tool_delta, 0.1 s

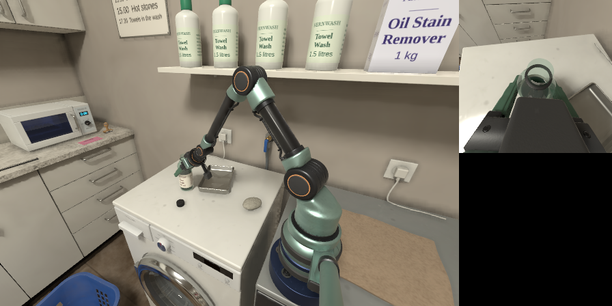R -206 451 714, -51 70 49, 69 0 72, 58. Camera 537, 0 45 89, 100 0 0

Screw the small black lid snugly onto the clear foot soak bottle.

R499500501500500500494
